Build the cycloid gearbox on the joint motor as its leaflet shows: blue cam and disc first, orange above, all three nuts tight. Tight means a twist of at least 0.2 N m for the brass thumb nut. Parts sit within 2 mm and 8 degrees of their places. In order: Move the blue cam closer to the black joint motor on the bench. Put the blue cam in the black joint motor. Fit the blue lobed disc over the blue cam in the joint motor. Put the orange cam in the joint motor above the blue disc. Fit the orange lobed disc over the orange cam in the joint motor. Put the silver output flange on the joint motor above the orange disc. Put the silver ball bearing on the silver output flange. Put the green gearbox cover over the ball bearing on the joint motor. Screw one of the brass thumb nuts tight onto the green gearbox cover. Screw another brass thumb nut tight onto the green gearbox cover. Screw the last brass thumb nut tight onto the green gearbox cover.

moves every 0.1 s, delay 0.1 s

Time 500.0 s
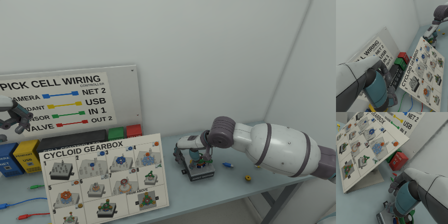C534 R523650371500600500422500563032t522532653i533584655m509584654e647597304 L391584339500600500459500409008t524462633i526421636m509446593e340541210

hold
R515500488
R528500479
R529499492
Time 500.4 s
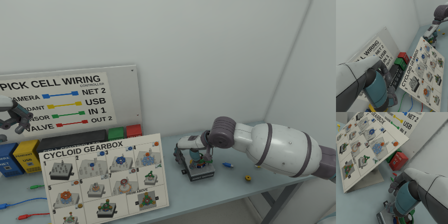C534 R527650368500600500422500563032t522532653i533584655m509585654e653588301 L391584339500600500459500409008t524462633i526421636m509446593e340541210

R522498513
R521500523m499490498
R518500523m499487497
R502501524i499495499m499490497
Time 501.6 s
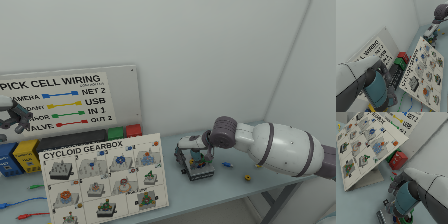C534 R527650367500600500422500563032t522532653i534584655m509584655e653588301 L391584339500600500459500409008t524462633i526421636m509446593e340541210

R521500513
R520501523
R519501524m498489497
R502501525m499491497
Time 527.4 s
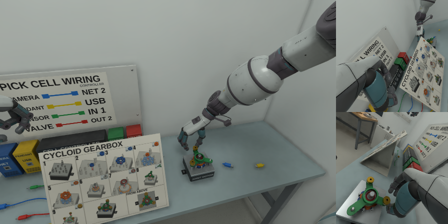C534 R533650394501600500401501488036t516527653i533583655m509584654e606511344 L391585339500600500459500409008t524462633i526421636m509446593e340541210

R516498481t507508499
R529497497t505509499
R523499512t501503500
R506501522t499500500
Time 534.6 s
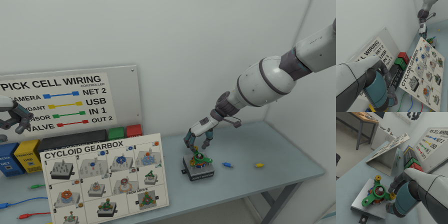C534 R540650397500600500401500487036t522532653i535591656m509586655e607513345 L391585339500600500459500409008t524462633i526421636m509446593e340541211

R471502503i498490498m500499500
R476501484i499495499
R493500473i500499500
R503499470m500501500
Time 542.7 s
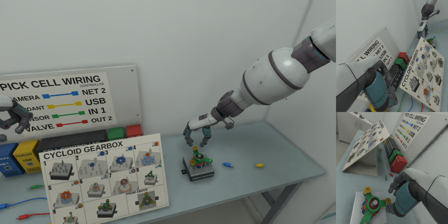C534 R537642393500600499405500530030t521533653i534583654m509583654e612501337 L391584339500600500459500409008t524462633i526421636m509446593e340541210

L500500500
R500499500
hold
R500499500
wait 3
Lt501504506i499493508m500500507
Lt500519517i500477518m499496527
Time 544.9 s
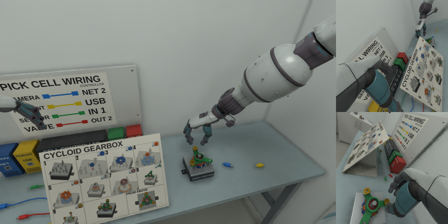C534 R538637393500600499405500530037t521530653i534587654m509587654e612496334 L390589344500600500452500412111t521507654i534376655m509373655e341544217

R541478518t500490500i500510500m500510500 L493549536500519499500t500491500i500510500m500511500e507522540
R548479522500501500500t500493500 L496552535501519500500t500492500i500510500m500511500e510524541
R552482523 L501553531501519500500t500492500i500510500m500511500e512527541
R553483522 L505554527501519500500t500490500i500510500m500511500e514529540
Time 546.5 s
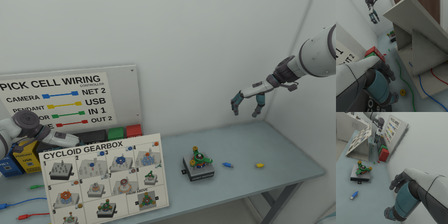C534 R598615418500600500406500533060t521518653i534598654m509598654e628497322 L398654376500600500405500468036t522471653i534415654m509414654e362577264

Lm500499500
Lt499505501m500497501
L500502500
L500511497
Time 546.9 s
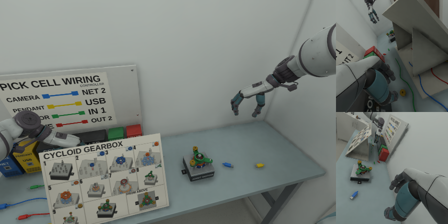C534 R598615418500600500406500533060t521518653i534598654m509598654e627497322 L398654376500600500405500468035t521470653i534414655m509414654e362577264

L500521494
L499527493e501511496
L499526495e502510498
L499522497e503509500
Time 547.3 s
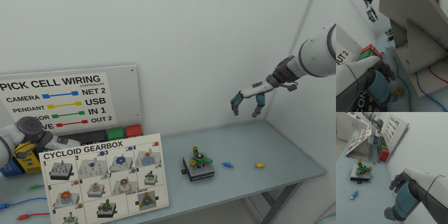C534 R598616418500600500406500533060t521518653i534598654m509598654e628497322 L397662374500600500405500468036t521470653i534414655m509413655e363581262

L500519498e503509500
L500512500e502506501
L500508500e502504500
L499506499e502502500
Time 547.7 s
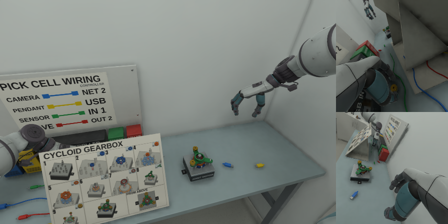C534 R598615418500600500406500533060t521518653i534598654m509598654e627497322 L397669374500600500405500468036t521470653i534414655m509413655e364584263

L499504499
hold
hold
hold
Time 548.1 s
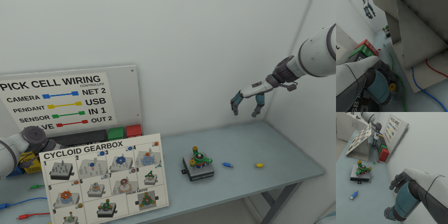C534 R597616418500600500406500533060t521518653i534598654m509598654e627497323 L397671374500600500405500468036t521470653i534414655m509413655e364585263

hold
L499501502
L499503503
hold
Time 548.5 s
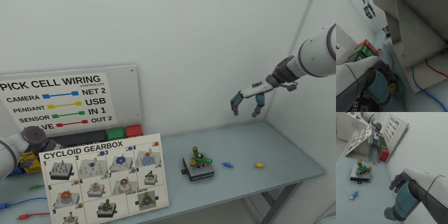C534 R597616418500600500406500533060t521518653i534598654m509598654e627497323 L397671374500600500405500468036t521470653i534414655m509413655e365585264

hold
hold
hold
Lt500495500i500503500m500504500
Lt500491500i500507500m500507500
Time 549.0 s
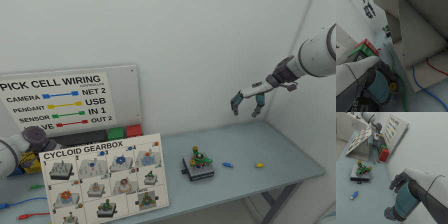C534 R597616418500600500406500533060t521518653i534598654m509598654e627497322 L397671374500600500405500468035t521470653i534415655m509414655e365585264

Lt500489500i500510500m500510500
Lt500495500i500507500m500505500
Lt500495500i500505500m500506500
Lt500498499i500501499m500501499
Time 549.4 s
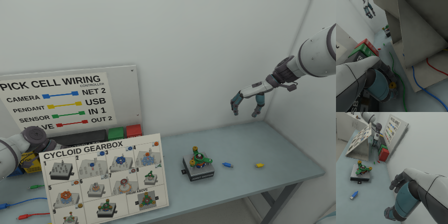C534 R597616418500600500406500533060t521518653i534598654m509598654e627497322 L397671374500600500405500468018t521462654i534422655m509423655e365585264

Lt501493498i499503499m500503499
Lt501489496i499505498m500503498
Lt501492498i499504499m500502499
Li499505499m500503499
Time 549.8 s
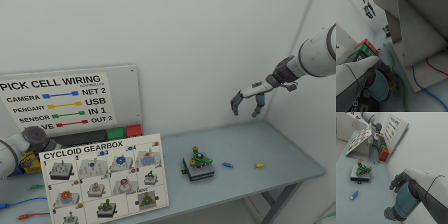C534 R597616418500600500406500533060t521518653i534598654m509598654e627497322 L397672374500600500405500468016t521459653i534422655m509424654e365585264

hold
hold
L500492500
L500482500500501500500
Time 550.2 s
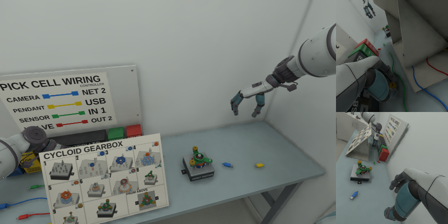C534 R597616418500600500406500533060t521518653i534598654m509598654e627497322 L397671374500600500405500468016t521460653i534423655m509424654e365585264

L503470501499503499500
L509464501497505498500e500484509
L517458504494505497500e505480516
L526455507492504497500t501491497i499506498m499504498e509479521
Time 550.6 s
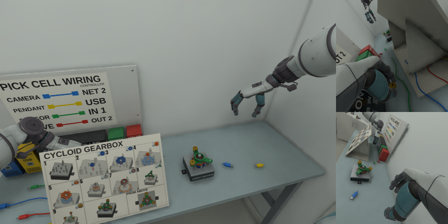C534 R597616418500600500406500533060t521518653i534598654m509598654e628497323 L400657375502600496404501473016t521460653i533423655m509424654e364579266

L536457510493500498500t501489497e509480520
L544463510494496500500i499507498e507482516
L550471511496492501500t501491498i499506498m500503499e506484512
R500499499 L553479510497489501500t501492498i499505498e506486511
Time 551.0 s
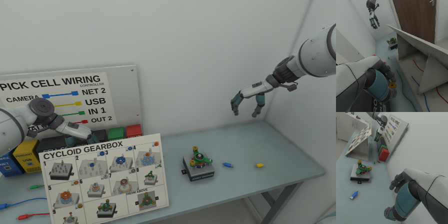C534 R597616418500600500406500533060t521518653i534598654m509598654e627497322 L417641378503599488405499469015t521460653i533423655m509424654e367571273

L555487510498487501500t502491498i499506498e507489511
L556490511499487501500t502490497m500504499e510490513
L558493512498487501500t502489497e513491516
L559493513498486501500e516489519
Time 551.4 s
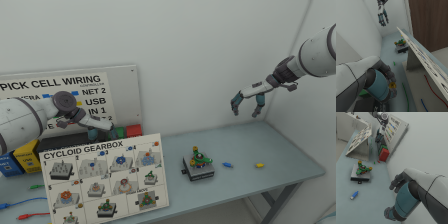C534 R597615418500600500406500533060t521518653i534598654m509598654e628497322 L440636383504599485412496452015t521460653i533423654m509424654e372566279

L558497514498486500500e519490521
L556497515499486500500e521489522
L556498514499486500500e523488523
L557501511499486500500e525488523
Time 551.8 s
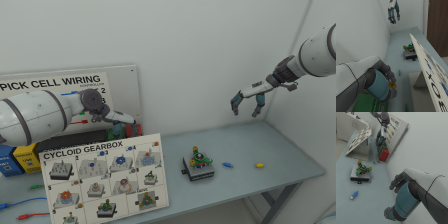C534 R597616418500600500406500533060t521518653i534598654m509598654e627497322 L463635389506598482423493436015t521460653i533423654m509424654e381562288

L557501510499485500500e526486522
L556500509499485500500e528484522
L557501508499484500500e531482523
L558499508500483501500
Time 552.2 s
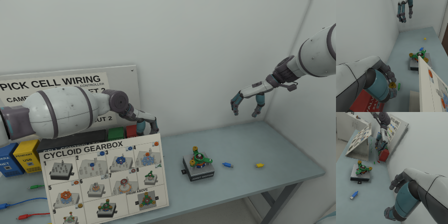C534 R598616418500600500406500533060t521518653i534598654m509598654e627497322 L486636392509598481439491422015t521460653i534423654m509424654e393555298

L559497506501482501500
L558498502502481502500
L556498494503480503500e534487517
L555497489505479503500e534492515
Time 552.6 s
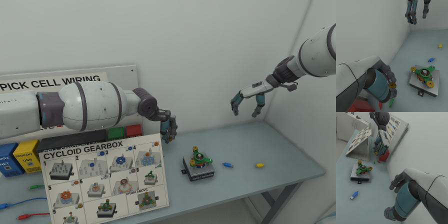C534 R597616418500600500406500533060t521518653i534598654m509598654e627497322 L510635393511598485462490408015t521459653i534423654m509424654e408547307

L553498484505478504500e537495515
L553499481505477505500e540509516
L555502479505477506500e544534515
L556505480505477506500e551551514
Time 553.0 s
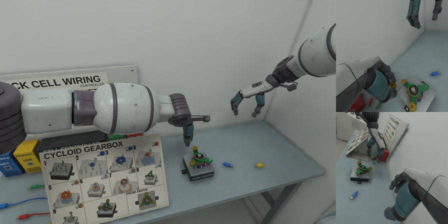C534 R598616418500600500406500533060t521518653i534598654m509598654e627497323 L531635386509599494493494400015t521460653i534423654m509424654e423552313

L554506481504477507500e559556510
L550511480503478507500e563559505
L536517483502484505500e549554498
L520519489502491503500e530544494
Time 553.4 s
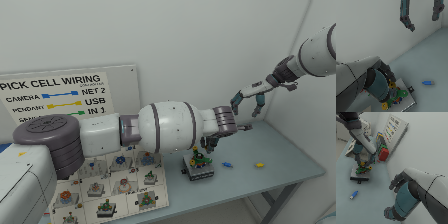C534 R597616417500600500406500533060t521518653i534598654m509598654e627497322 L550639379503600499522499402015t521460653i534423654m509424654e445575315

L505518496e513532493
L500516498t501491498m500503499e506525494
L498511500t501493498i499505499e502518495
L500507500m500502499e502515496
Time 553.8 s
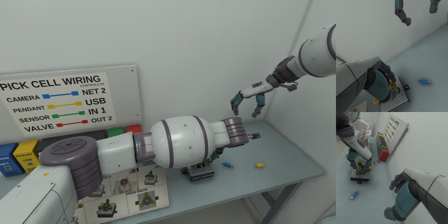C534 R598615418500600500406500533060t521518653i534598654m509598654e628497322 L552645378501600500525500403016t521460653i534423654m509424654e449585312

L501504499500500501500e502510497
hold
hold
hold
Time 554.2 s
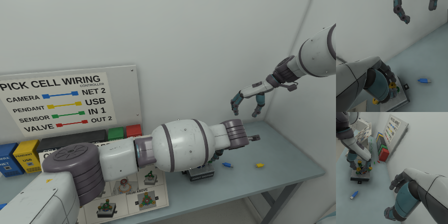C534 R597616418500600500406500533060t521518653i534598654m509598654e627497322 L552646378500600500525500403016t521460653i533423655m509424654e449588312

hold
hold
L500501500
L499501500
L499503500
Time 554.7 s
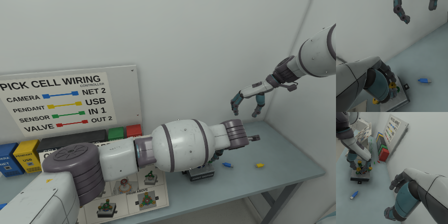C534 R597616418500600500406500533060t521518653i534598654m509598654e627497322 L552646378500600500525500403016t521460653i533423655m509424654e449588311

L499504500
L499506499
L499505500e499509497
L500506500e500514495
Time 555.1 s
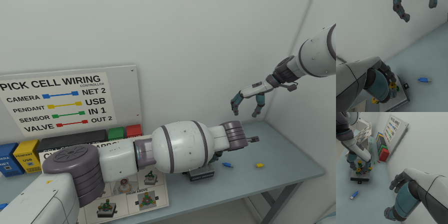C534 R597616418500600500406500533060t521518653i534598654m509598654e627497322 L551648378500600500525500403016t521460653i533423655m509424654e449590311

L500506500e502516494
L500505500e502513495
L501503500e501507497
L501503499e500503499
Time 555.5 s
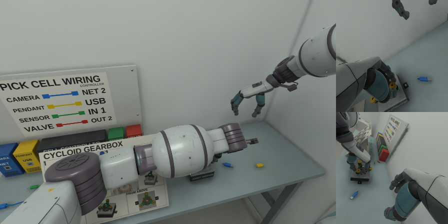C534 R597616418500600500406500533060t521518653i534598654m509598654e627497322 L551650378501600500525500403016t521460653i533423655m509424654e450595309

hold
hold
L500501500500511500500
L500501500500524500500
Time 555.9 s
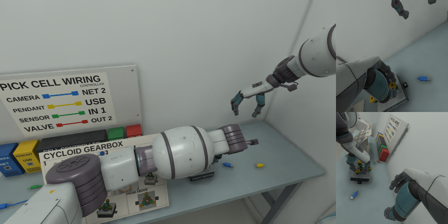C534 R597616418500600500406500533060t521518653i534598654m509598654e627497322 L552650378500600500520500402016t521460653i533423655m509424654e448595309

L499501499500537500500e464489499
L499502499500545499500t501491498i499506498m500503499
L499501500499547499500t501490498i499507498e463484499
L500501500499544499500m500504499
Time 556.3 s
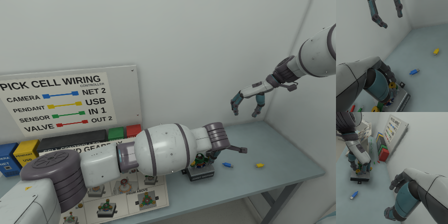C534 R598616418500600500406500533060t521518653i534598654m509598654e628497322 L552650378499600500463500407015t521459653i533423655m509424654e435590309

L500500500499535499500e482496497
L500500499499525498500e490509494
L500501499499514498500
hold
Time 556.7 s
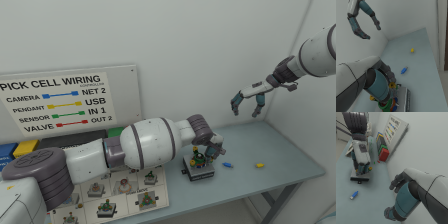C534 R598616418500600500406500533060t521518653i534598654m509598654e628497322 L551650378500600500431500427015t521459653i533423655m509424654e430590308

hold
hold
L501499499500493500500t502493498i499506498m500503499
L501498499500486500500t501497500i500502500m500501500
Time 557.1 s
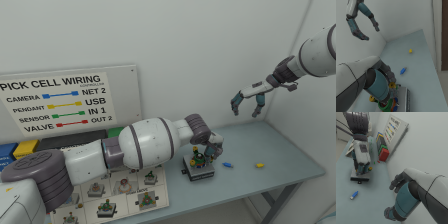C534 R598616418500600500406500533060t521518653i534598654m509598654e628497322 L551650378501600500433501426015t521459653i533423655m509424654e430590307

L501498500500483500500t500501500i500499500m500499500
L502498499500482501500
L507498497500482501500t500501500i500499500m500499500
L513499497500483501500i500499500
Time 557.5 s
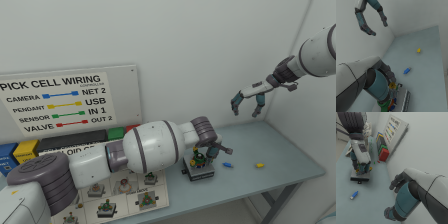C534 R598615418500600500406500533060t521518653i534598654m509598654e628497322 L552649377500600500453500412019t520461653i534422655m509421655e433593307

L520500502500489500500t501503500i500497500m500498500
L521501509t501507500i500493500m500494499
L504501512t501507499i500495500
L483500511t500504500m500496500e489495500
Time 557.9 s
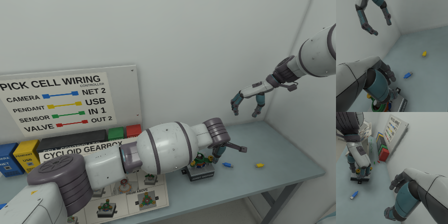C534 R597616418500600500406500533060t521518653i534598654m509598654e627497322 L558650380500600499461500408030t521467653i534416655m509416654e441594308

L471499511
L470498510
L473499494t492494499
L482499475t495493499
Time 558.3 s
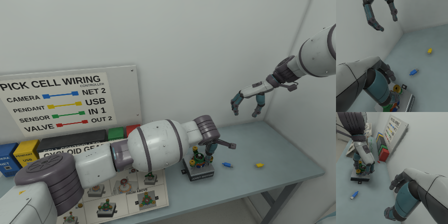C534 R598615418500600500406500533060t521518653i534598654m509598654e628497322 L548649382500600500462500408034t521470654i534416655m509415655e433593307

L499501473t500498500
L515501484t501500500e508500502
L527503485i500508499m500506499
L529501486i500512498m500502499
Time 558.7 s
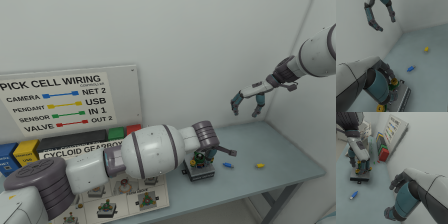C534 R598616418500600500406500533060t521518653i534598654m509598654e628497322 L551650374500600500462500407036t521468653i534410656m508412656e432594306

L527501504i499510498
L521501523i500502499m501510497
L500499528i500498500m500506498
L481499518m500501500e489494500
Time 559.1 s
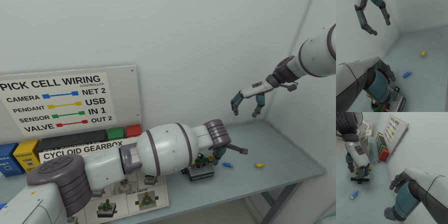C534 R597616418500600500406500533060t521518653i534598654m509598654e627497322 L557650380500600499461499408030t521468653i534418654m509417654e441594309

L472499512e479495498
L471497510501500500500
L474498495t493493498m500499500
L483501476t496493498
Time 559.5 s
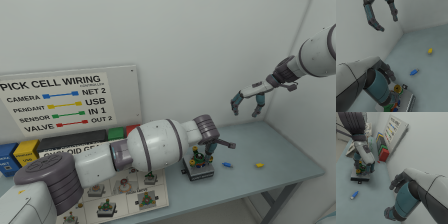C534 R597615418500600500406500533060t521518653i534598654m509598654e628497322 L548649382500600500461500408033t521469653i534416654m509416654e433593307

L501503474t500498499m500499500
L517502483t501501500
L529503483m499505499e520501505
L531503484t501501501i500510499m500502500
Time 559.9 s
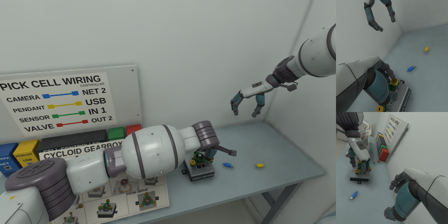C534 R598616418500600500406500533060t521518653i534598654m509598654e628497322 L551650374500600501462501408036t521468653i534411655m508412655e433595306

L528501502i499508499
L521501521i500502500m501510498
L500499526i500499500
L481500518m500501500
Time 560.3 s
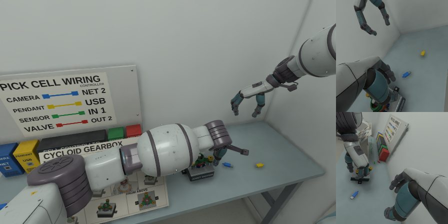C534 R597615418500600500406500533060t521518653i534598654m509598654e627497322 L558650379500600500461500408031t521468653i534418654m509417654e441594309

L471500514i500498500m500499500e479496498
L471497512
L475496495t494494499
L484499475t496493498
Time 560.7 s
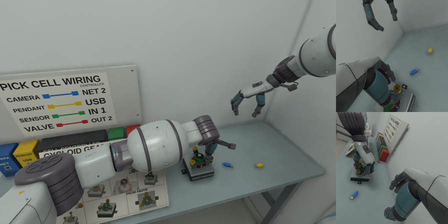C534 R598615418500600500406500533060t521518653i534598654m509598654e628497322 L548649382500600500461500408033t522470654i534416654m509416654e433593307

L502501473t499498499
L518500484
L529501485t501501501i500508500e521500505
L530501486i500511499e522499506
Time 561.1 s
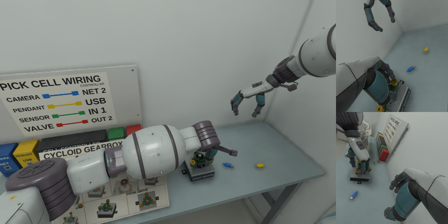C534 R598616418500600500406500533060t521518653i534598654m509598654e628497322 L551649374500600501462501408036t521468653i534412655m509411655e433595306

L527500502i500508499m500505499e525497506
L519501521i500501499m500510498e526496507
L498499526i500498500
L480500517m500501500
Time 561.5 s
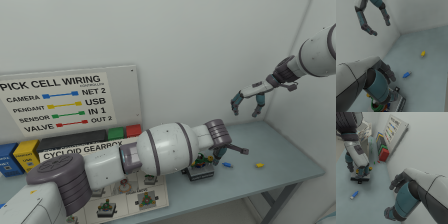C534 R597615418500600500406500533060t521518653i534598654m509598654e627497322 L557649379500600500461500408030t521468654i534417654m509417654e440593309

L472500513m500499500
L473499513t497499499
L476500496t495494498
L483501476e474503492
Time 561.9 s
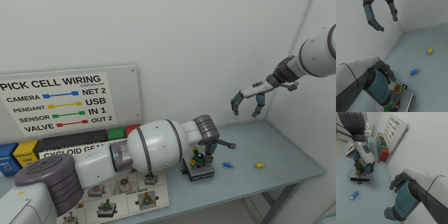C534 R598615418500600500406500533060t521518653i534598654m509598654e628497322 L548649382500600500461500408032t521469653i534416655m509416654e433594307

L500502473e488503496
L516501483t500501500
L527502484i500507499
L530500485i499511499
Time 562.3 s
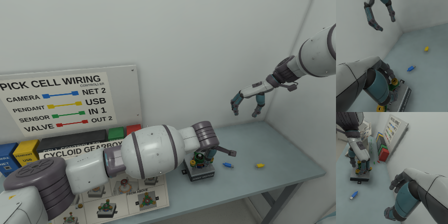C534 R598616417500600500406500533060t521518653i534598654m509598654e628497322 L551650374500600501462501408036t521468653i534410656m509413655e432595306

L528499502i499510498
L523501519i500503500m501510498
L502500525i500499500e511493505
L483500518i500497501m500501500e491494500
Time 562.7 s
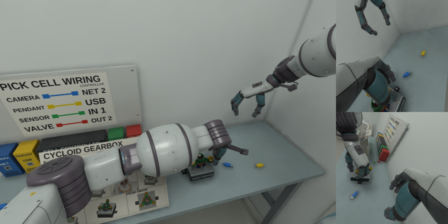C534 R597615418500600500406500533060t521518653i534598654m509598654e627497322 L558650379500600500461500408031t521469653i534418655m509417654e440594309

L473499514i500498500m500499500e481496498
L473499514t497498500e483497498
L482499512
Lt497492499
